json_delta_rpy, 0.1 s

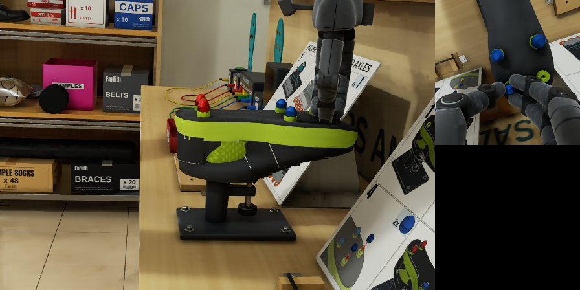R 751 -173 209, 1 0 -100, 38 93 0, 4, tips 0 -15 176, 15 12 178, -15 12 178. Base. Camera 473 -968 359, 14 96 -26, 99 -13 7

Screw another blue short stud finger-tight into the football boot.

{"arm": {"position": {"x": 0.2, "y": 0.3, "z": 0.6}, "rotation": {"roll": 0.0, "pitch": 0.0, "yaw": -10.2}, "grip": 0.00}}
